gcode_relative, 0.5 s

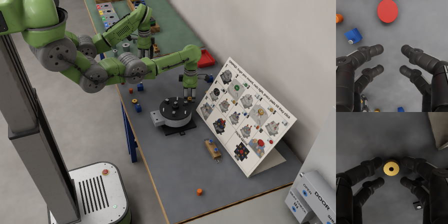R 619 -46 22, 0 0 -100, -37 -93 1, 26, tips 18 -21 147, 18 21 147, -18 21 147, -18 -21 147. L 481 196 119, 0 0 -100, 55 83 0, 25, tips 19 21 147, 18 -20 146, -18 -21 147, -18 21 146. Base. Camera 135 -1057 1012, 25 67 -70, 94 -35 -1

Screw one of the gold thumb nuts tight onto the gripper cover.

T1 G91 G1 X0.7 Y-0.4 Z-7.0 A0.0 B0.0 C0.0 S25.0
T1 M100 (thumb) 0.0 1.9 -0.3
T1 M100 (index) 0.0 -1.0 0.5
T1 M100 (middle) 0.0 -1.2 0.0
T1 M100 (ring) 0.0 1.0 0.4
T2 G91 G1 X0.0 Y0.0 Z0.0 A0.0 B0.0 C0.0 S25.1
